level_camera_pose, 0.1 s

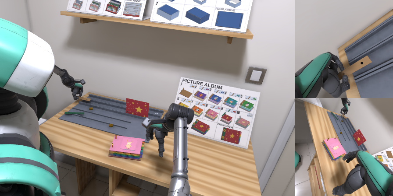R 69 512 615, 0 100 -2, -39 2 92, 86, tips 15 -4 124, 24 97 126, 6 97 125, -10 41 66, -21 39 60. L -405 653 1206, -2 100 1, -22 1 -98, 5, tips 18 -31 108, 18 -59 107, 6 -45 63, -10 -42 57, -22 -42 51. Base. Camera 679, 3 45 89, 100 -8 0
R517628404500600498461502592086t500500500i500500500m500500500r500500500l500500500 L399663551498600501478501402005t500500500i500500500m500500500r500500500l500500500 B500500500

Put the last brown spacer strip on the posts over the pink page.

R517628404500600498461502592085l501500500 L401661549498600501475500403000t501490494i502507497r499499499
